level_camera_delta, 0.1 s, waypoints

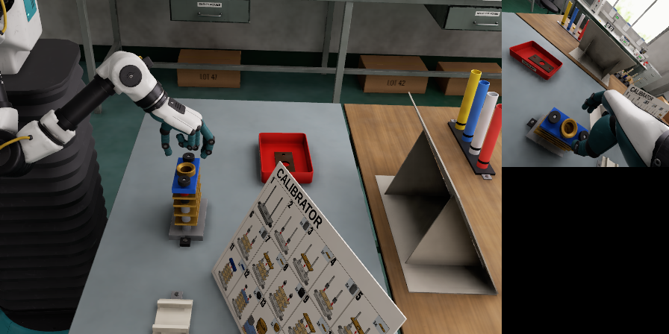R -125 670 989, 0 100 0, 100 0 1, 63, tips 15 8 124, 24 85 125, 7 86 126, -10 40 66, -21 39 59. Base. Camera 1683, 2 58 81, 100 -3 0

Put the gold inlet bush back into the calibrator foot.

R507471467500481500501t500500500i500501500r500500499l501499498 B500500501
